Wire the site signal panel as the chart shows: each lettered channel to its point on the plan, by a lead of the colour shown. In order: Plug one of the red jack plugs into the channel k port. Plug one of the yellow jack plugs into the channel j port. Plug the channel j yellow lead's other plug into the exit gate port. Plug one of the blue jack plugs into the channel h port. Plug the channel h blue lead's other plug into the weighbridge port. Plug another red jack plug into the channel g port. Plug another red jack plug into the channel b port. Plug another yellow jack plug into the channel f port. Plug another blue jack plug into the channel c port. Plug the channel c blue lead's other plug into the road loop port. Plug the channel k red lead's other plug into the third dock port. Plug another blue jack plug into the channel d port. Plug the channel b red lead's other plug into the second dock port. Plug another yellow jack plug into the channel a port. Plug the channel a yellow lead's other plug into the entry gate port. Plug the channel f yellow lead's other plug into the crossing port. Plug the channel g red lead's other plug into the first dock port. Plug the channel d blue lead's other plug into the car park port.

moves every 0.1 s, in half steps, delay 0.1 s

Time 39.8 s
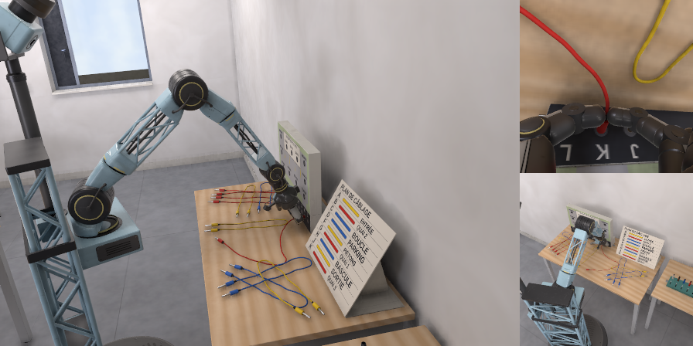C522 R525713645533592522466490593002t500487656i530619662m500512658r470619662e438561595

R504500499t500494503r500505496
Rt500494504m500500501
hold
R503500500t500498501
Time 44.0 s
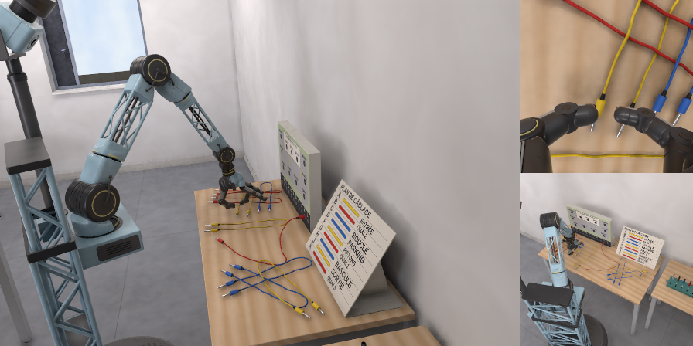C522 R460714684512598514597485521018t500478658i530625657m500520660r470625657e398550638

R499532498500504500500
R499516498
hold
hold
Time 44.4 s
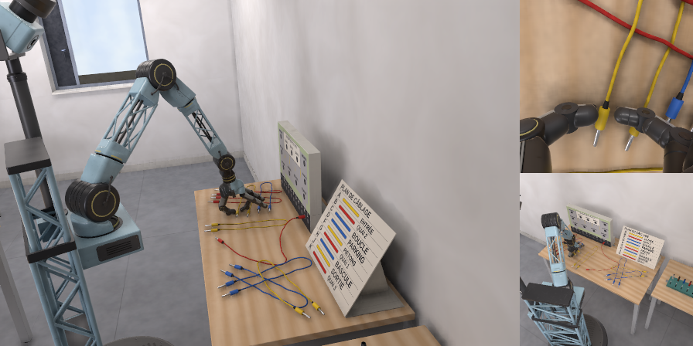C522 R460721684513598514597485517018t500478657i530625657m500520660r470625657e401554641

Rt500501500m500499500
Rt500504500m500495500
hold
Rt500504500m500495500
Rt500503501m500495500
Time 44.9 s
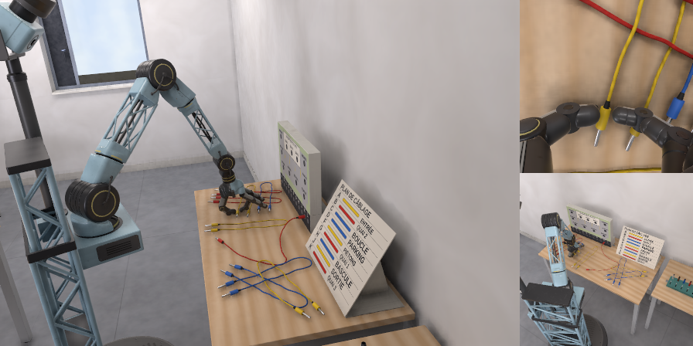C522 R460721684513598514597485517012t500481657i530625657m500516660r470625657e401554641

Rt500498501m500499500
Rt500501499i500497502m500496497r500498502
Ri500496504r500496503
R500500500t500503499i500494505m500495498
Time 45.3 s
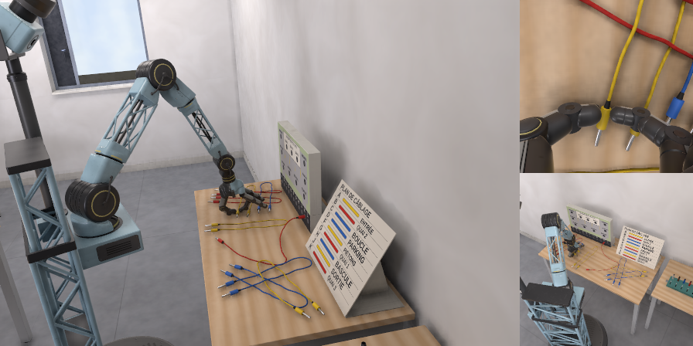C522 R460721684513598514597485517009t500482658i530624658m500514660r470624657e401554641

R500492500t500503499i500495504r500497503
R499484498r500496503
R497470500t500503498i500497502m500495498r500495504
R497460500t500504498i500497503
